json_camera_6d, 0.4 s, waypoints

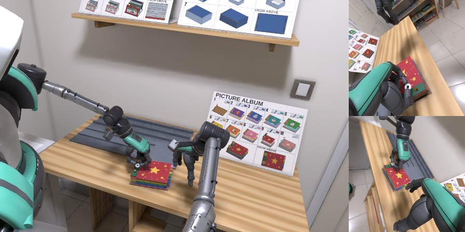R 30 179 782, -8 90 44, -39 -43 82, 86, tips 16 -4 124, 24 97 126, 6 97 125, -10 41 66, -21 39 60. L -141 195 948, -10 90 42, -99 -15 8, 5, tips 17 -33 107, 18 -59 108, 6 -45 63, -10 -43 56, -22 -41 51. Base. Camera 679, 8 -89 -45
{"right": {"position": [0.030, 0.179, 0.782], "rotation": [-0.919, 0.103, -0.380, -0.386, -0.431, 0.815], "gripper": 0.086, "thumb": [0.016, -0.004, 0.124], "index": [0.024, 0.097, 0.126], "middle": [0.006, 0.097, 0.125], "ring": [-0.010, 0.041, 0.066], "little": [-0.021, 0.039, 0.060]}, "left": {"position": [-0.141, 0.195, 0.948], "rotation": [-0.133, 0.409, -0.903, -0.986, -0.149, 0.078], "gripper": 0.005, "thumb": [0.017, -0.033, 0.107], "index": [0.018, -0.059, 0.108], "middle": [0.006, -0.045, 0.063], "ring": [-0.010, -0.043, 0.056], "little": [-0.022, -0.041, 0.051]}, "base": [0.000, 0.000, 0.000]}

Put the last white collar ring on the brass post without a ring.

{"right": {"position": [0.030, 0.179, 0.781], "rotation": [-0.919, 0.103, -0.380, -0.386, -0.431, 0.815], "gripper": 0.085, "thumb": [0.016, -0.004, 0.124], "index": [0.024, 0.097, 0.126], "middle": [0.006, 0.098, 0.125], "ring": [-0.010, 0.041, 0.066], "little": [-0.021, 0.039, 0.060]}, "left": {"position": [-0.150, 0.205, 0.942], "rotation": [-0.132, 0.350, -0.927, -0.986, -0.146, 0.085], "gripper": 0.000, "thumb": [0.017, -0.042, 0.102], "index": [0.020, -0.048, 0.102], "middle": [0.006, -0.045, 0.063], "ring": [-0.010, -0.043, 0.057], "little": [-0.022, -0.041, 0.051]}, "base": [0.000, 0.000, 0.000]}
